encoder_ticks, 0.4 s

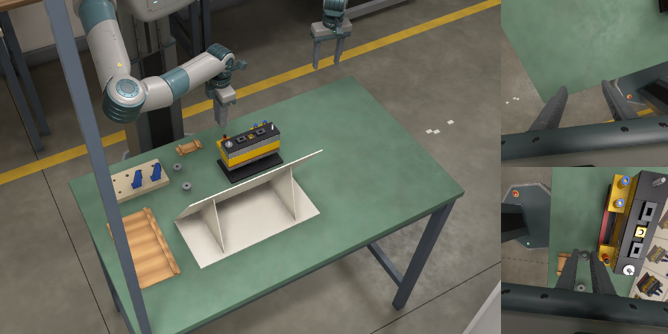R joints 76 25 -100 122 -109 83 21, 440 -59 146, -1 0 -100, 98 -21 -1, 23. L joints 93 65 -113 119 81 -71 -149, 490 374 187, 0 0 -100, -41 -91 0, 68. Torso joints 896. Base. Camera 1497 -880 1506, -48 43 -77, 65 76 2
2910,2335,906,3431,802,2995,2286,23,3105,2790,761,3403,2967,1236,354,68,896,0,0,2048

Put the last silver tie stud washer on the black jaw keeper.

2946,2210,940,3193,875,2984,2171,0,3105,2790,762,3404,2967,1235,355,68,897,0,0,2048
